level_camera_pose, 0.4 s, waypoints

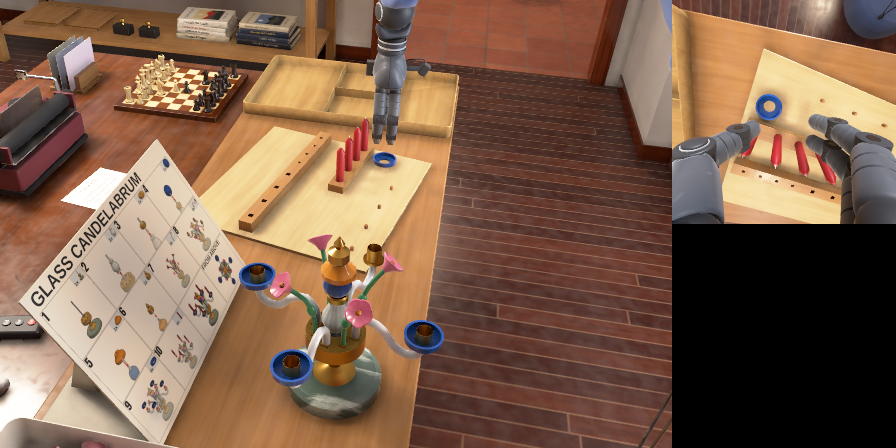R 131 740 1372, -1 100 -1, -9 -1 -100, 61, tips 0 -43 177, 15 41 178, -15 41 178. Base. Camera 861, 2 59 80, 100 -3 0
R533685593499600499491499400061t500500500i500500500m500500500 B500500500

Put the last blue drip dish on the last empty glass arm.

R536696601499600500491500400062
